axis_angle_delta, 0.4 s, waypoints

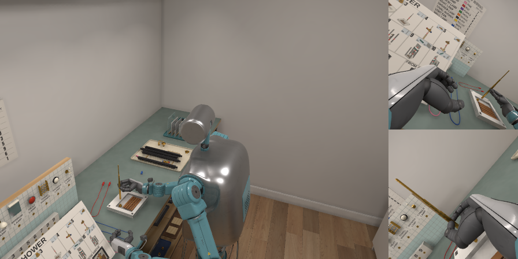R 550 42 103, 59 81 3, 81 -58 -4, 0, tips 20 37 106, 19 55 108, 6 44 63. L 347 303 111, 36 -89 -26, -93 -38 0, 31, tips 15 -23 125, 21 -70 125, 4 -70 125. Base. Camera -212 1084 1125, 28 -84 -46, -94 -34 6

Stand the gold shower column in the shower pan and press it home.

right position: -0.1 -0.1 -1.0; rotation: -0.15 0.97 -0.17 0.5; gripper: 0.0; thumb: -0.1 0.9 -0.4; index: 0.2 -1.0 -0.6; middle: 0.0 0.0 0.0
left position: 0.1 0.0 0.0; gripper: 3.1; thumb: 0.0 0.0 0.0; index: 0.0 0.0 0.0; middle: 0.0 0.0 0.0
base: 0.0 0.0 0.0
